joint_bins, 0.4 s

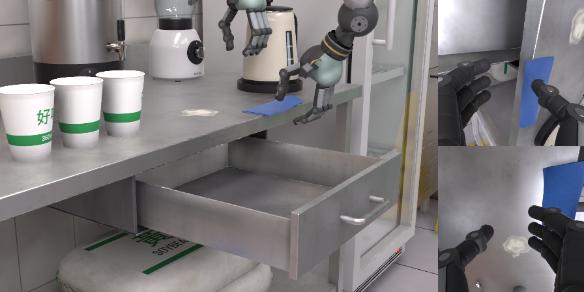R joints -48 132 41 104 -69 16 4, 540 -367 957, 8 -8 -99, -70 71 -12, 44, tips 0 -32 145, 23 30 146, 0 30 147, -23 30 146. L joints 93 -1 -109 106 -51 -33 -35, 460 -187 846, 41 -41 -81, 58 -57 59, 52, tips 0 36 145, 23 -34 147, 0 -34 147, -23 -34 147. Torso joints 678. Camera 802 1039 1090, -14 -96 -25, -99 15 0

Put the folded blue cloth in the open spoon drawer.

127 128 127 125 129 129 125 89 128 128 128 128 128 128 128 128 128 128 128 128 120 95 126 97 127 128 133 106 128 128 128 128 128 128 128 128 128 128 128 128 130
